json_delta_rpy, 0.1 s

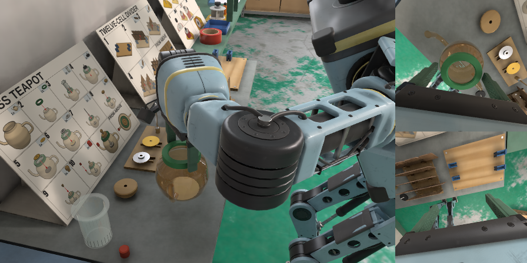R 434 -342 1073, 0 0 -100, 0 -100 0, 110. L 457 249 922, 0 0 -100, 64 -77 0, 104. Base. Camera 283 830 1409, 19 -79 -58, -97 -23 0

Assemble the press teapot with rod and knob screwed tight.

{"left": {"position": {"x": 0.4, "y": 0.1, "z": 8.0}}}
